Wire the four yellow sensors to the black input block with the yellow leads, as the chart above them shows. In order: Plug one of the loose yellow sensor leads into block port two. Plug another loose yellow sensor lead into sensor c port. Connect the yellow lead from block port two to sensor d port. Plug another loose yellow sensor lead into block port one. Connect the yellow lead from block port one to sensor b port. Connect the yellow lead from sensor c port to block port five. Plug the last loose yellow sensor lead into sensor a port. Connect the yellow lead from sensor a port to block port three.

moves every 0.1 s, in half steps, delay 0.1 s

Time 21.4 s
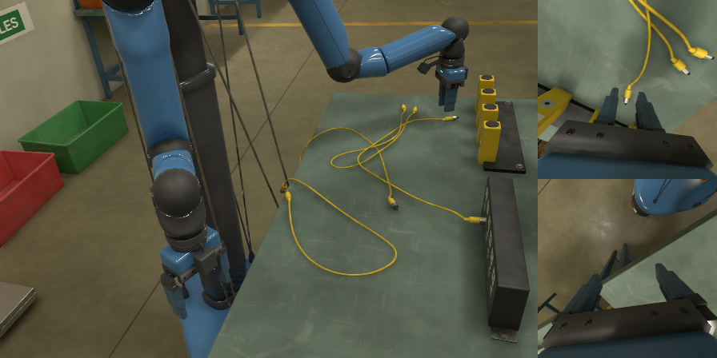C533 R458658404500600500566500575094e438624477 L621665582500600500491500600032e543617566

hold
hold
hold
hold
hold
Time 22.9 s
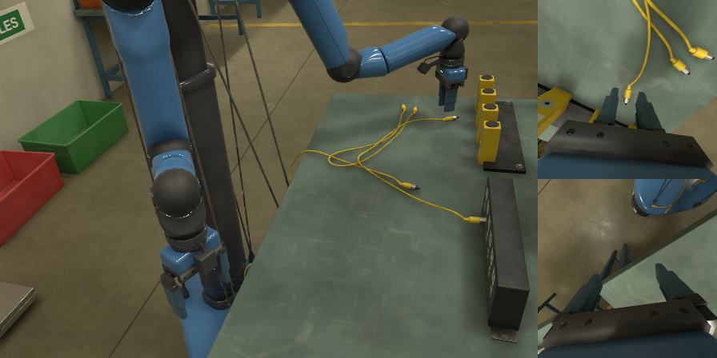C533 R458658404500600500566500575094e438624477 L621665582500600500491500600032e543617566

hold
hold
hold
hold
hold
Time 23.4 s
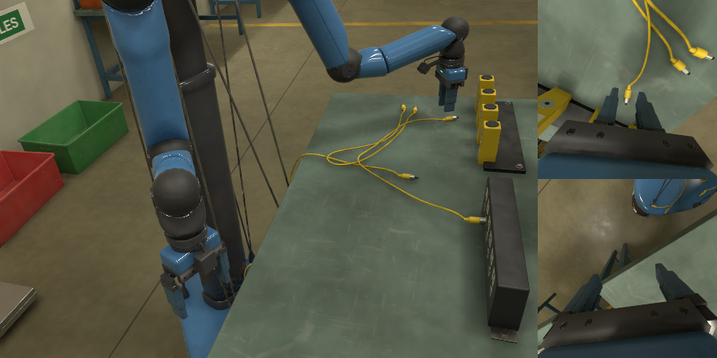C533 R458658404500600500566500575094e438624477 L621665582500600500491500600032e543617566

hold
hold
hold
hold
hold
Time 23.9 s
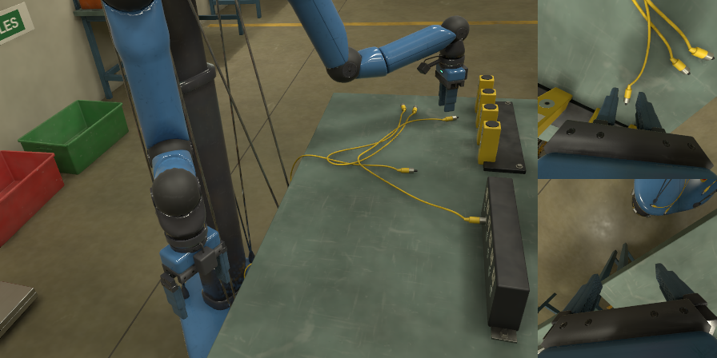C533 R458658404500600500566500575094e438624477 L621665582500600500491500600032e543617566

hold
hold
hold
hold
hold
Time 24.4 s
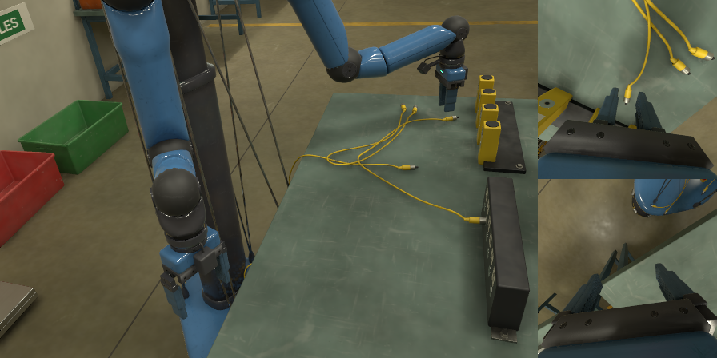C533 R458658404500600500566500575094e438624477 L621665582500600500491500600032e543617566

hold
hold
hold
hold
hold
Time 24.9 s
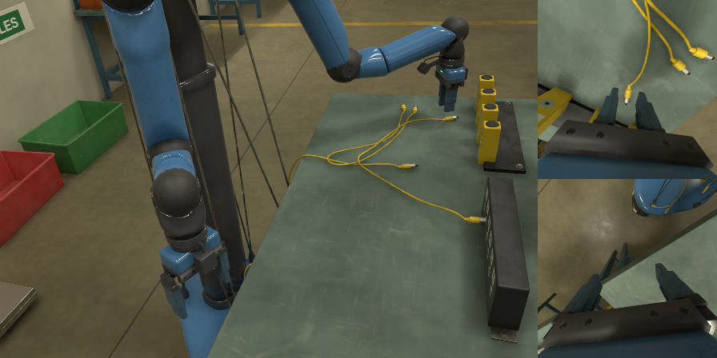C533 R458658404500600500566500575094e438624477 L621665582500600500491500600032e543617566

hold
hold
hold
hold
hold
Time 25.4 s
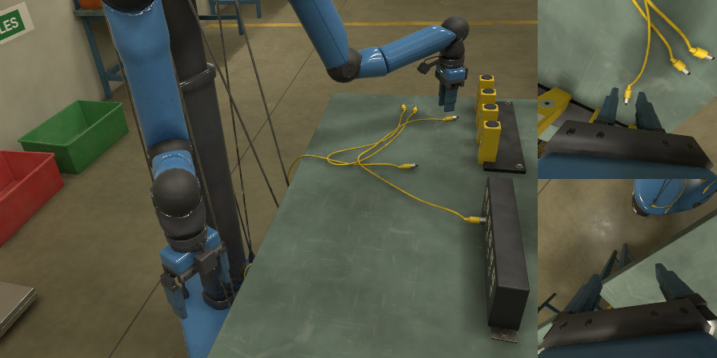C533 R458658404500600500566500575094e438624477 L621665582500600500491500600032e543617566

hold
hold
hold
hold
hold
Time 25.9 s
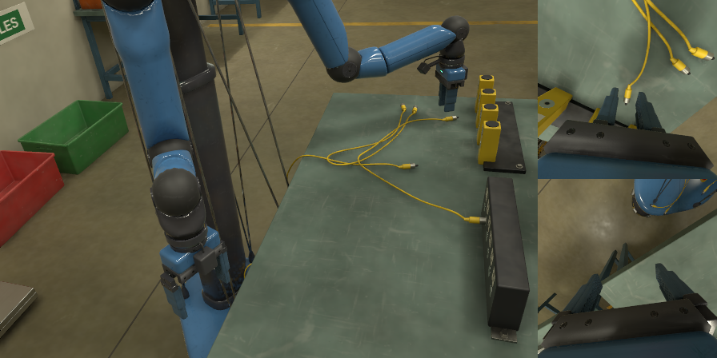C533 R458658404500600500566500575094e438624477 L621665582500600500491500600032e543617566

hold
hold
hold
hold
hold
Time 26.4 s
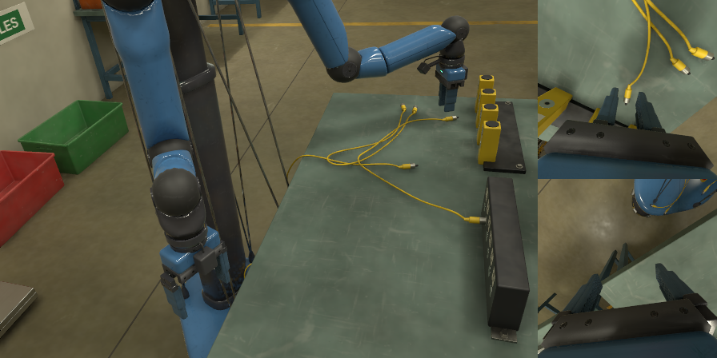C533 R458658404500600500566500575094e438624477 L621665582500600500491500600032e543617566

hold
hold
hold
hold
hold
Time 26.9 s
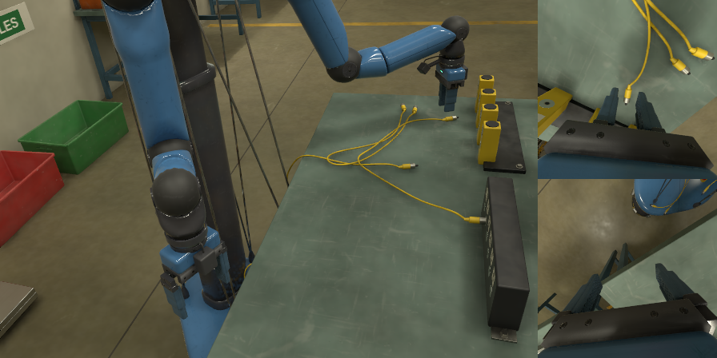C533 R458658404500600500566500575094e438624477 L621665582500600500491500600032e543617566

L493498490
L484498474
L469496453500502500500
L456492434
L442494417500502500500
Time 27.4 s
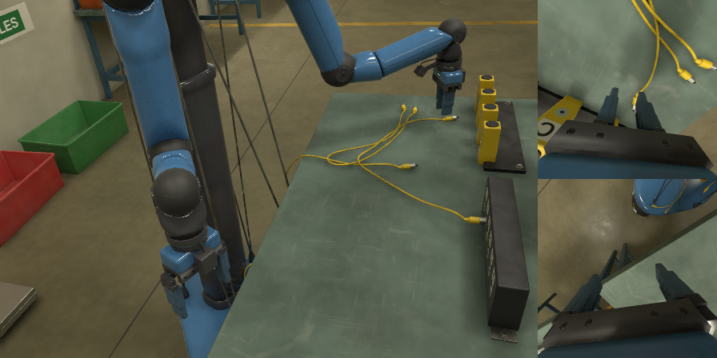C533 R458658404500600500566500575094e438624477 L616665574500600500492500600032e539619563

L432494406
L427492404498502501500
L426490407498504501500
L428490406
L429492405498502501500
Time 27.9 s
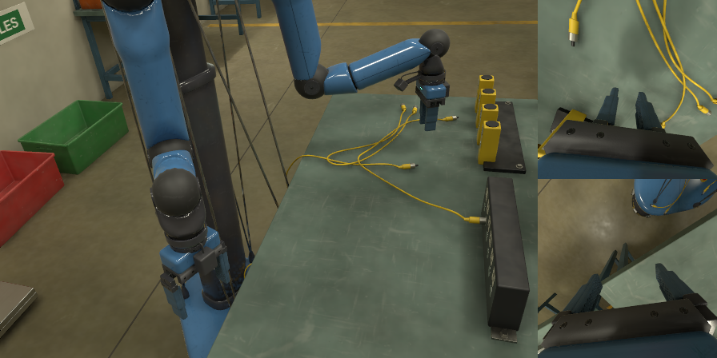C533 R458658404500600500566500575094e438624477 L594662546501600500494500600032e517623557

L433494408499504503500
L440498413
L452506425
L464516442
L480520465
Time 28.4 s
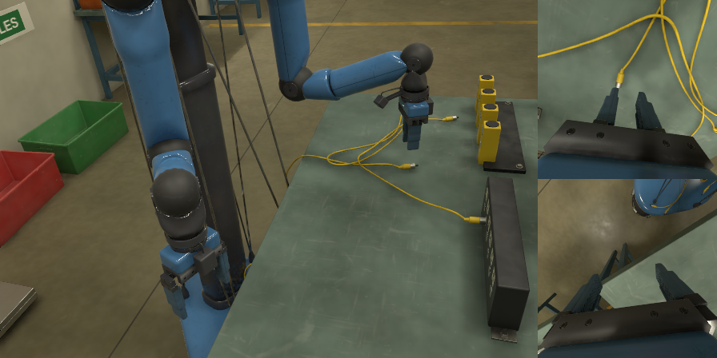C533 R458658404500600500566500575094e438624477 L579663524500600501496499600032e510624558

L491520486
L497514497
hold
L500500500
hold
L502500499500502500500
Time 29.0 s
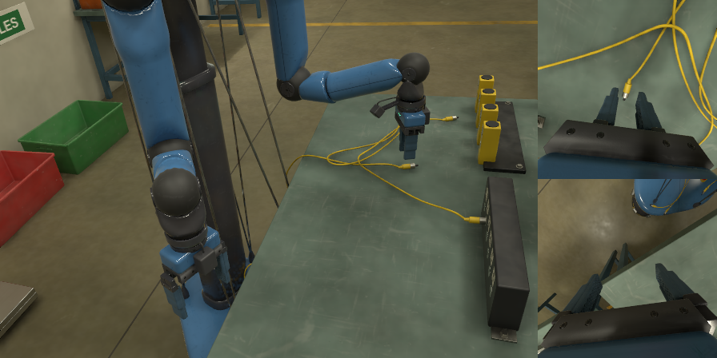C533 R458658404500600500566500575094e438624477 L578666522500600500496500600032e509624559

L502512499500504500500
L500526500500506500500
L500538500499508498500
L500544500499508498500
L500536500500506500500
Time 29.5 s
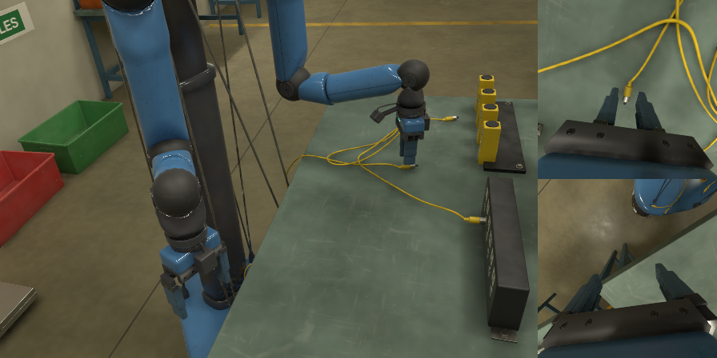C533 R458658404500600500566500575094e438624477 L578671522500600500500500600032e508624559

L500524500
L501512502
hold
hold
hold
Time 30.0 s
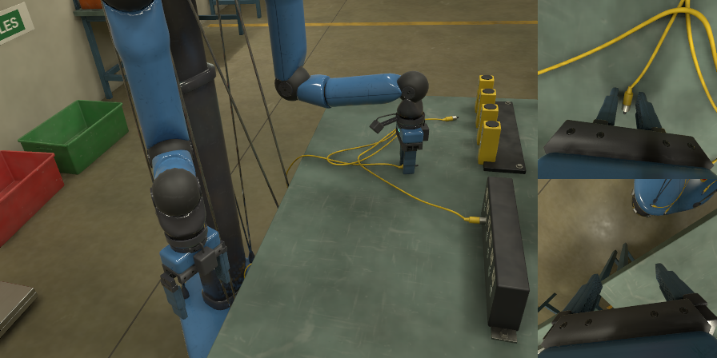C533 R458658404500600500566500575094e438624477 L578677522500600500503500600032e508624559

L500500500500500500468
hold
hold
hold
hold
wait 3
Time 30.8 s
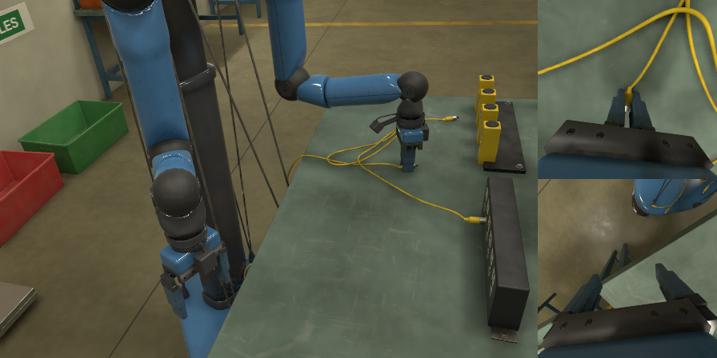C533 R458658404500600500566500575094e438624477 L578677522500600500503500600013e508624559

L500492500
L500478500
L502458504
L507438510500502500500
L520434524500506500500
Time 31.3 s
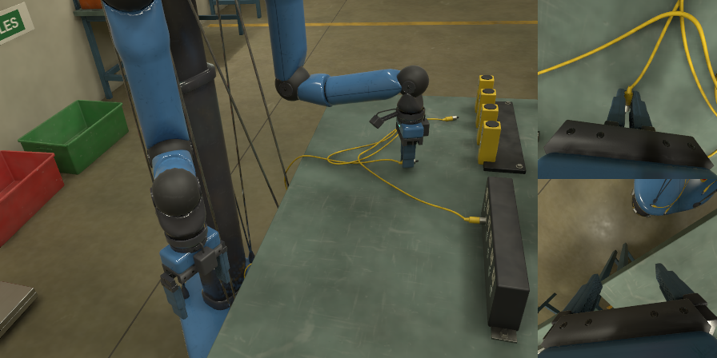C533 R458658404500600500566500575094e438624477 L579670523500600500503500600013e508624559

L536446540500510500500
L551466558501514502500
L567484573503516501500
L577498581502518499500
L583502583502520499500
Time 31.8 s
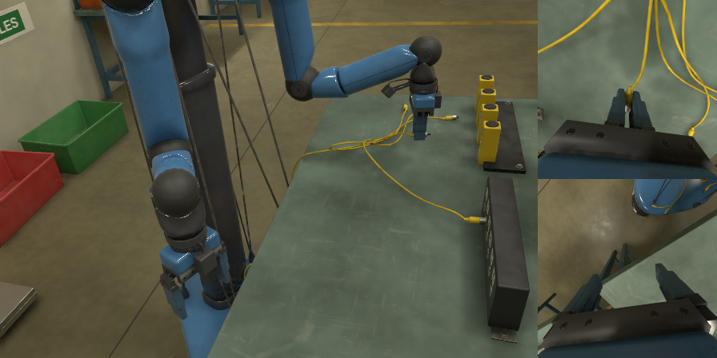C533 R458658404500600500566500575094e438624477 L590660535500600500514500599013e516623556

L582508572502518499500
L584520553502514499500
L580526529501512497500
L570526503
L555520490
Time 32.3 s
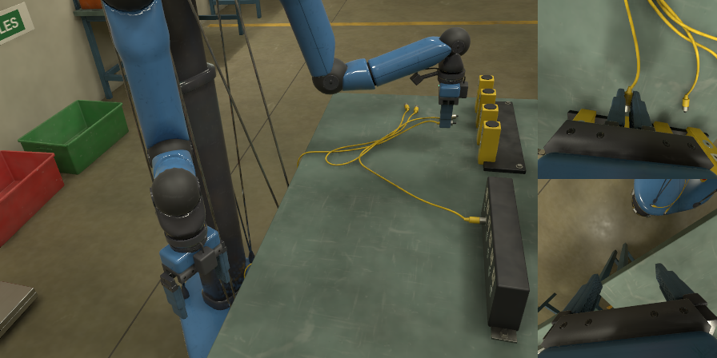C533 R458658404500600500566500575094e438624477 L612664552499600500529500596013e534620557

L538508487502502499500
L521500493
L508500498
hold
hold
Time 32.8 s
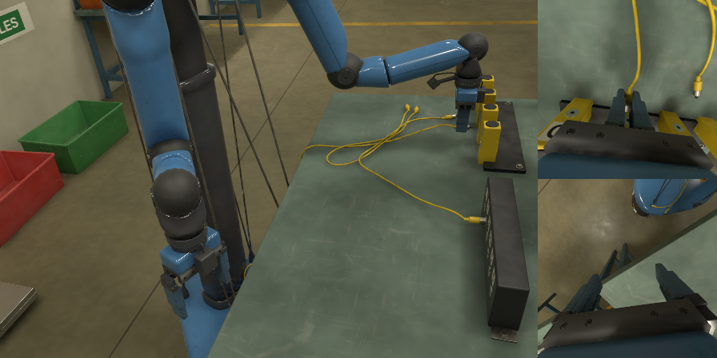C533 R458658404500600500566500575094e438624477 L622667550500600501530499595013e542617556

hold
hold
hold
hold
hold
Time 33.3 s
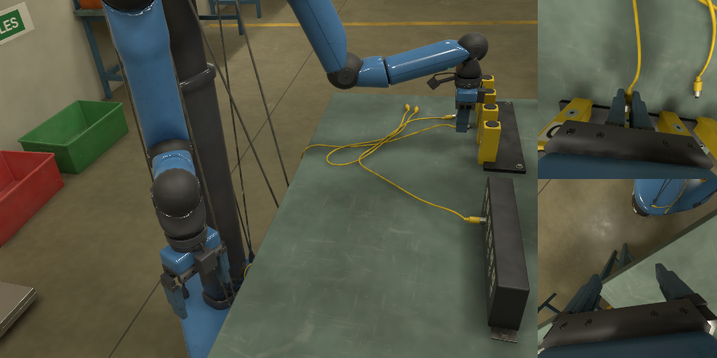C533 R458658404500600500566500575094e438624477 L622667550500600501530499595013e542617556

L509498505
L517498508
L519498507
L515498504
L513498500
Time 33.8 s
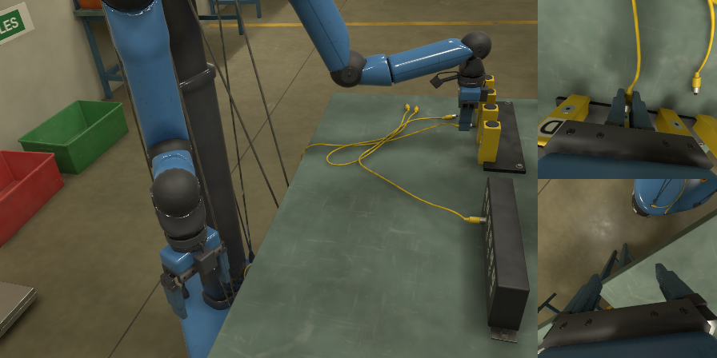C533 R458658404500600500566500575094e438624477 L624667551500600501530500595013e545616556

L513498499
L509500500
L506502504499500498500
L505504502
L503504497
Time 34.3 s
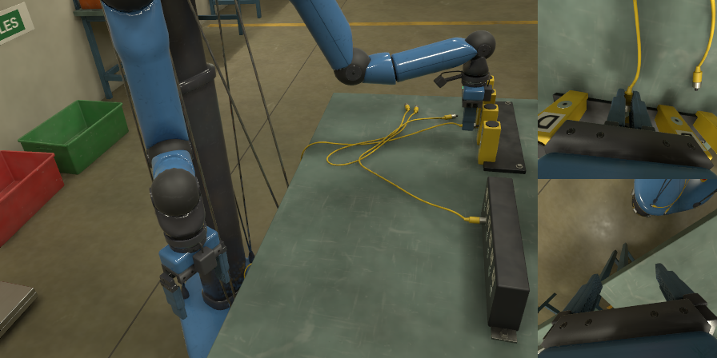C533 R458658404500600500566500575094e438624477 L626667551500600500530500595013e547615556

L500500496
L499496494
L501492497
L503490503
L507492501
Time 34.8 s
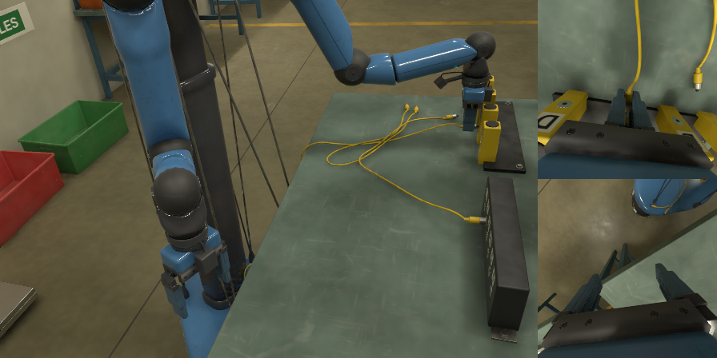C533 R458658404500600500566500575094e438624477 L627667551499600500530500595013e547615556

L510496498
L517496494
L523496494
L525494493
hold
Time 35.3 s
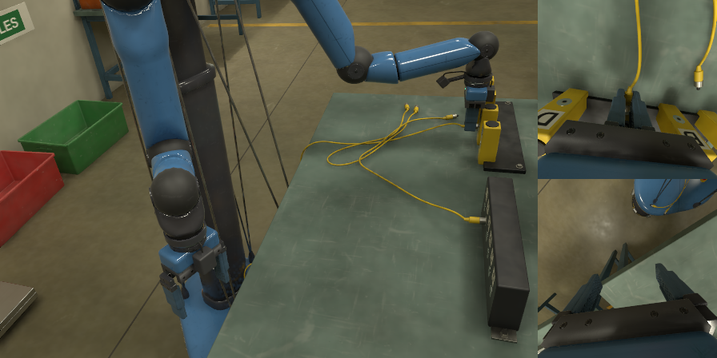C533 R458658404500600500566500575094e438624477 L628667550499600500530500595013e550614556

L506496499
L496496502
L495494503
hold
hold
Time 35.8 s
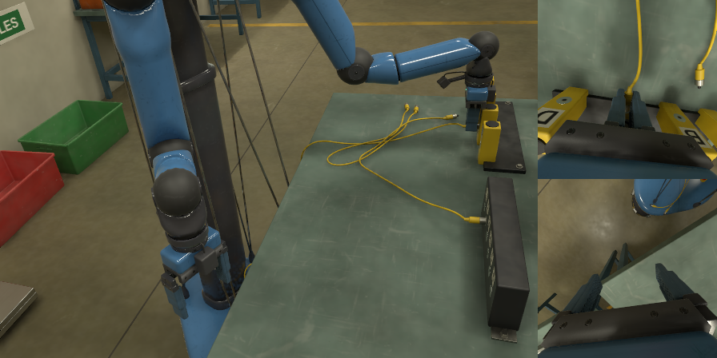C533 R458658404500600500566500575094e438624477 L628667550500600500530500595013e549615556

hold
hold
hold
hold
hold
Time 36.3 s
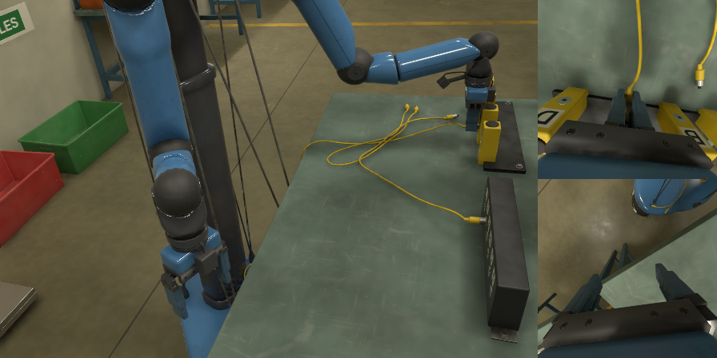C533 R458658404500600500566500575094e438624477 L628667550500600500530500595013e549615556

L496494502500500500519
hold
hold
hold
L497500499
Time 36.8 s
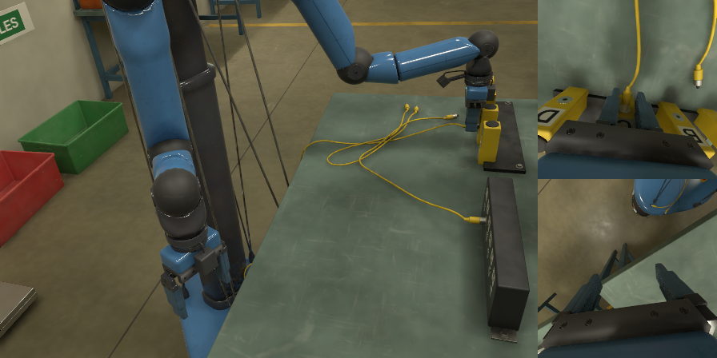C533 R458658404500600500566500575094e438624477 L628666551500600500530500595032e548615556

L497490499
L497476499
L486470504500498500500
L470470512500496500500
L460482527500488500500
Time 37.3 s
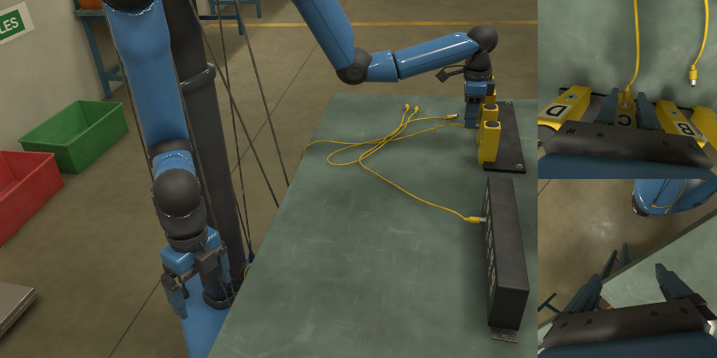C533 R458658404500600500566500575094e438624477 L627662551500600500529500596032e548615556

L458494544500478500500
L482500566500470500500
L508502584500462500500
L523504593498458501500
L526508594500458500500
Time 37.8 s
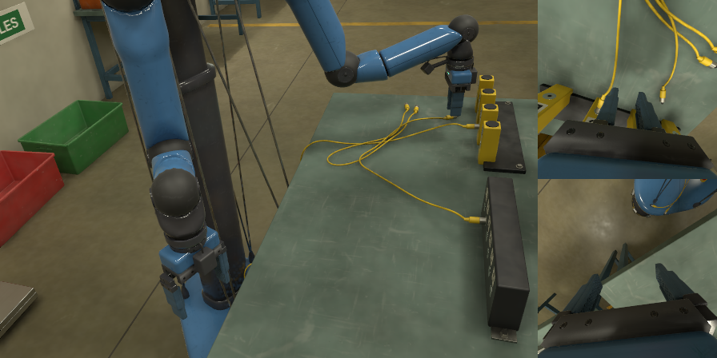C533 R458658404500600500566500575094e438624477 L620660566501600500506500600032e542617561

L520514581501468502500
L512518565501478502500
L508520540502486499500
L503522516
L502514504
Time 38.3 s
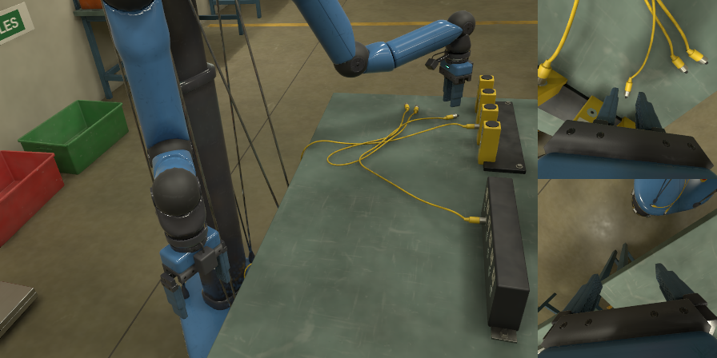C533 R458658404500600500566500575094e438624477 L625664585500600500479500598032e548614568

hold
hold
hold
hold
hold
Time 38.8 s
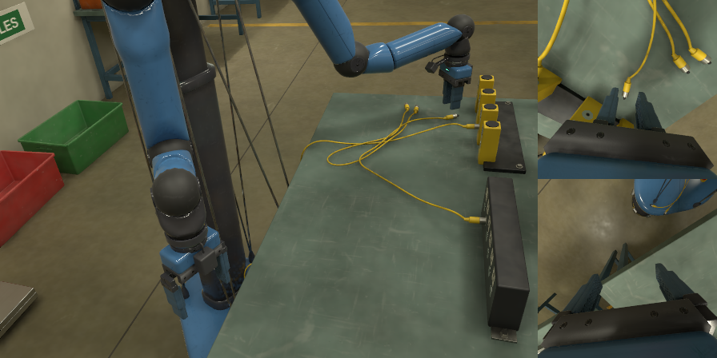C533 R458658404500600500566500575094e438624477 L626666586500600500479500598032e548614568

hold
hold
hold
hold
hold
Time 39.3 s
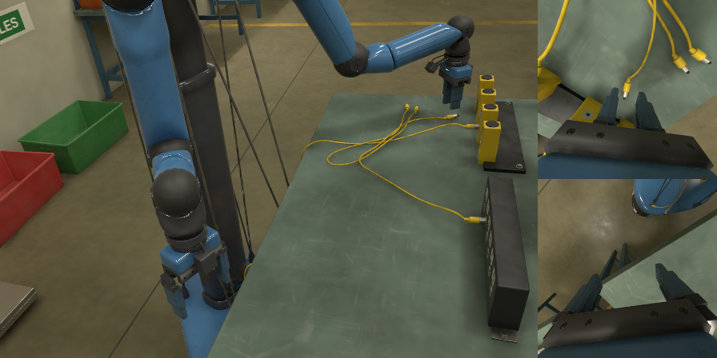C533 R458658404500600500566500575094e438624477 L626666586500600500479500598032e548614568

hold
hold
hold
hold
hold
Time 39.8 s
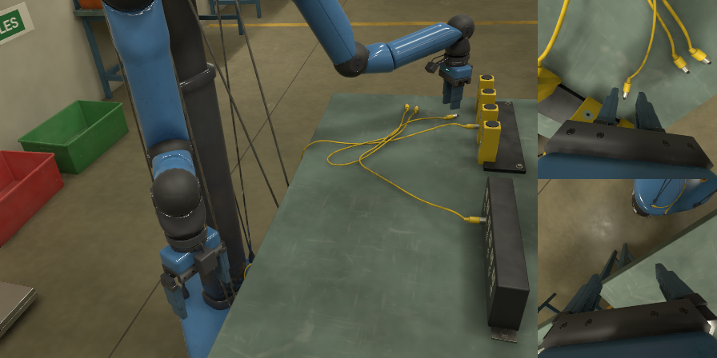C533 R458658404500600500566500575094e438624477 L626666586500600500479500598032e548614568

L500512500
L499524498500502500500
L501538497500504500500
L501544497500504500500
L501536497
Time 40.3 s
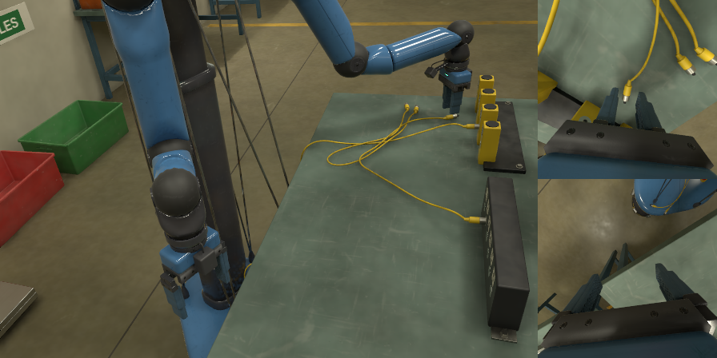C533 R458658404500600500566500575094e438624477 L626671586500600500480500598032e548615568

L500524500
L500512500
hold
hold
hold
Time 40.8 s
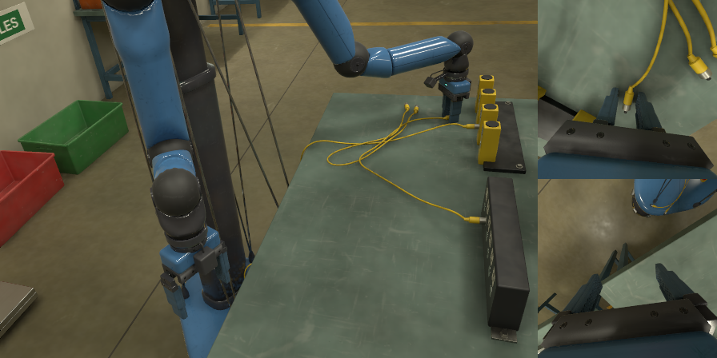C533 R458658404500600500566500575094e438624477 L626677585500600500481500598032e548614567

L500500500500500500468
hold
hold
hold
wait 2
L500490500
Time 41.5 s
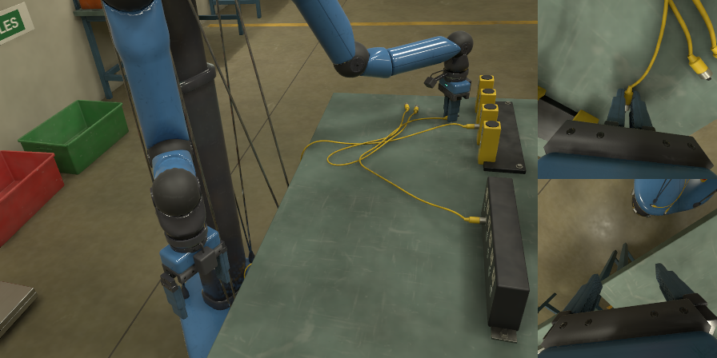C533 R458658404500600500566500575094e438624477 L626677585500600500481500598013e548614567

L500476500
L496456495500502500500
L491436485500506500500
L483434468500510500500
L476450447500514500500
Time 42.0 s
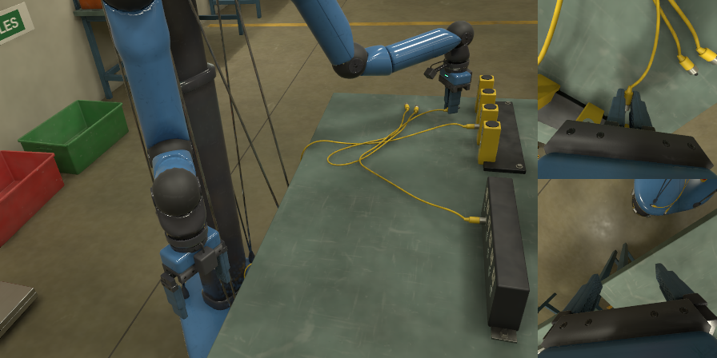C533 R458658404500600500566500575094e438624477 L625668584500600500483500599013e547615567

L466470423498518501500
L455488404499524503500
L451498395501528502500
L452500392500528500500
L454500391498528501500
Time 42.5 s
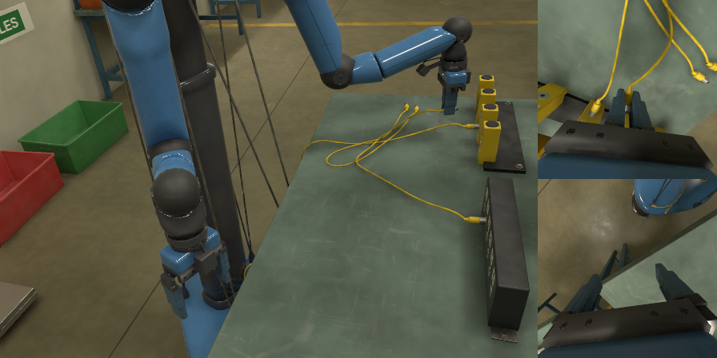C533 R458658404500600500566500575094e438624477 L615660562500600501503499600013e537619559

L454500391498528501500
L468506398498524501500
L489514410498518501500
L514522432498512501500
L539528455498508501500
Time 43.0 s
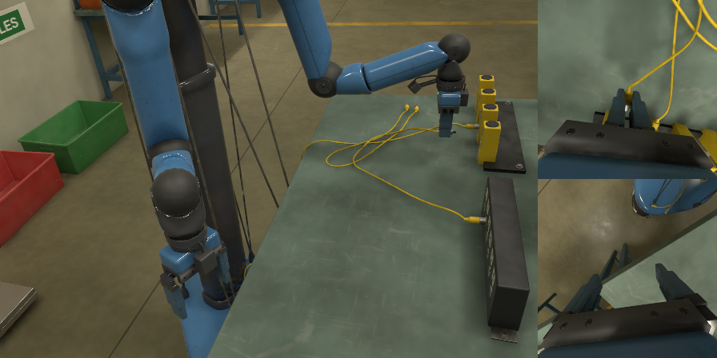C533 R458658404500600500566500575094e438624477 L605661533500600501526499596013e530621553

L545524474
L538510487500502500500
L522500494
L508498498
L500500500499500498500
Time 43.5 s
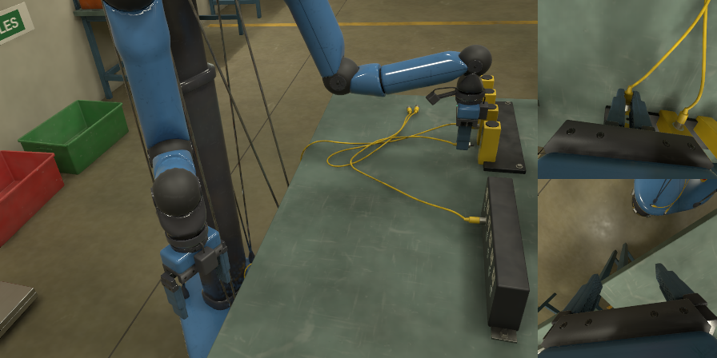C533 R458658404500600500566500575094e438624477 L615666526499600500530500595013e539618549

hold
hold
hold
hold
L500498500
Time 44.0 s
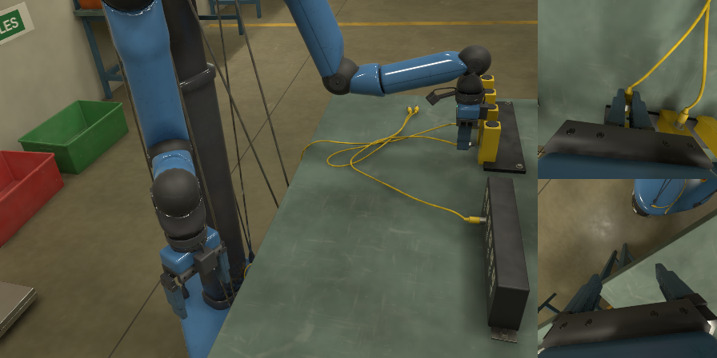C533 R458658404500600500566500575094e438624477 L615666526500600500530500595013e539618549

hold
L503498501
L510500507
L515500508
L516502506
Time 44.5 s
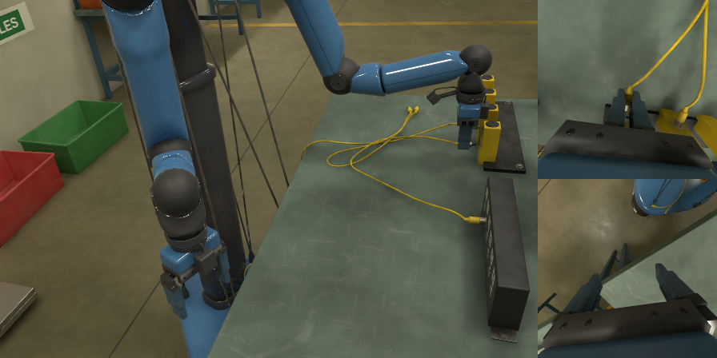C533 R458658404500600500566500575094e438624477 L616666527500600500530500595013e540618549

L514502502
L513500499
L510500498
L508500503
L504502505
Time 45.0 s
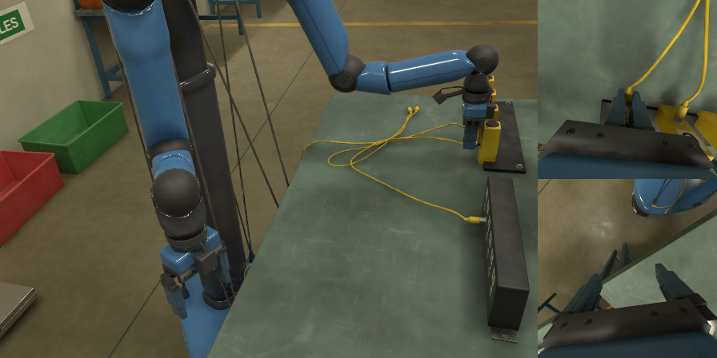C533 R458658404500600500566500575094e438624477 L619667527500600500531500595013e543617549

L503504501
L501504497
L500500496
L500496496
L502494499
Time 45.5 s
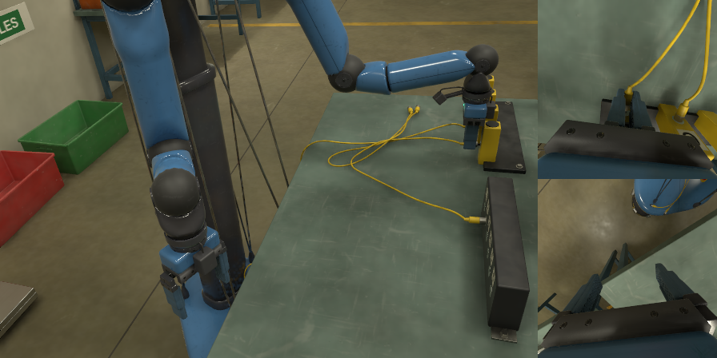C533 R458658404500600500566500575094e438624477 L619667527500600500530500595013e543617549

L503492503
L507496501
L514500498
L522500494
L525498493
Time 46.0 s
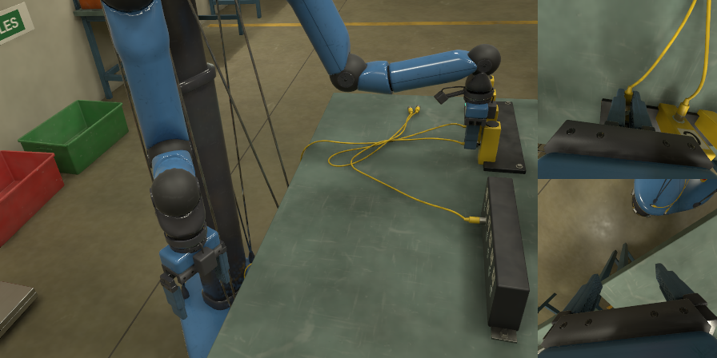C533 R458658404500600500566500575094e438624477 L620667527499600500531500595013e545616548

L523498494
hold
L506500499
L497500503
hold
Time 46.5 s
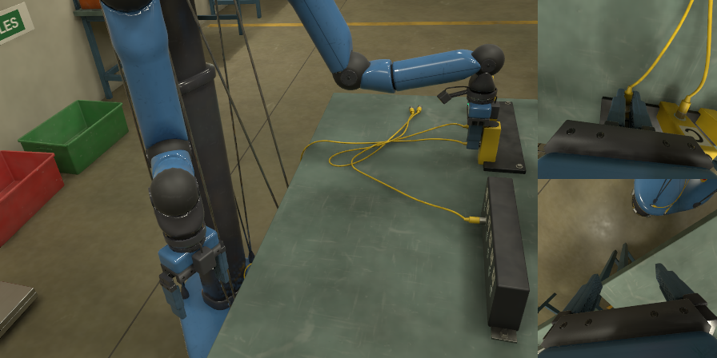C533 R458658404500600500566500575094e438624477 L621667526499600500530500595013e546615548

hold
hold
hold
hold
L497500503500500500519
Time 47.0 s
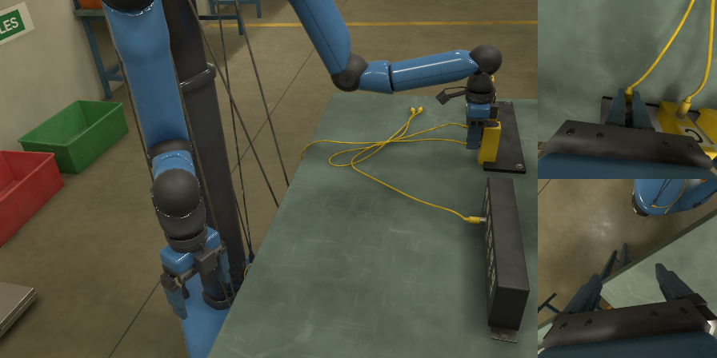C533 R458658404500600500566500575094e438624477 L621667526500600500530500595013e544616548

hold
hold
hold
hold
L500498500
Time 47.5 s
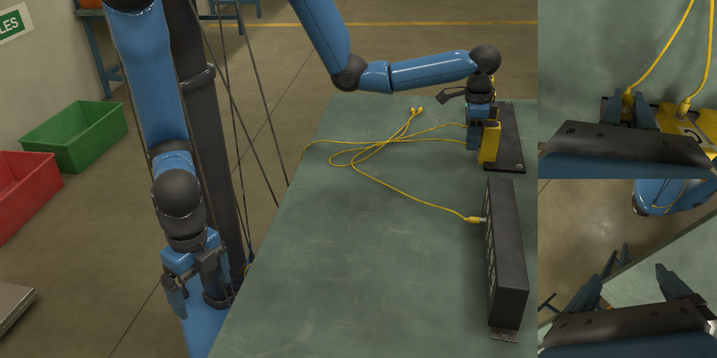C533 R458658404500600500566500575094e438624477 L621667527500600500531500595030e544616549

hold
L499490498
L497474497
L484466503500496500500
L466470512500492500500
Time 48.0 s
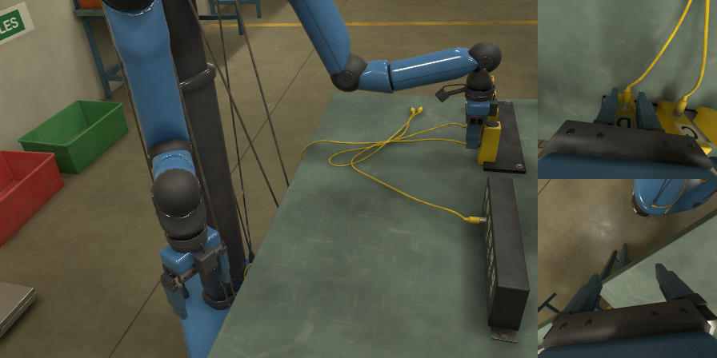C533 R458658404500600500566500575094e438624477 L620663527500600500530500595032e543617549

L453484531500482500500
L446496556501468502500
L457502579501454502500
L476502595500442500500
L484500602500436500500
